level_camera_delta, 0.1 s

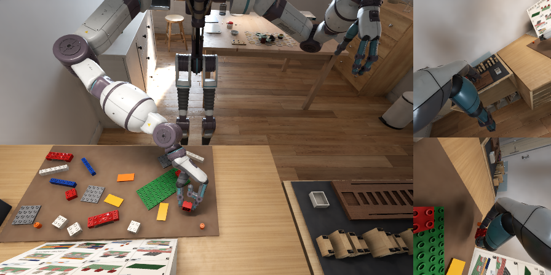R -22 683 298, -17 71 -68, 98 4 -21, 12, tips 21 33 154, 23 77 156, 9 55 85. L 552 336 721, 0 100 0, -6 0 100, 119, tips 21 13 152, 30 -130 154, 6 -130 154. Base. Camera 748, 4 74 67, 100 -6 0

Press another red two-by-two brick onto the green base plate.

R501485501509504493488t500508498i501493498m500500500 L500500500 B500500500
